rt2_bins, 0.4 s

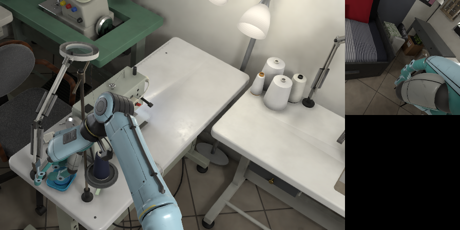R 496 -451 1164, 0 0 -100, 100 0 0, 0, tips 39 95 112, 34 132 144, 6 47 78, -12 44 75, -27 44 70. Camera 431 261 2154, -19 -67 -72, -98 15 11

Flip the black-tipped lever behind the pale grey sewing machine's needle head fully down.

0 111 127 125 128 122 122 255 128 128 128 128 128 128 128 128 128 128 129 125 128 128 127
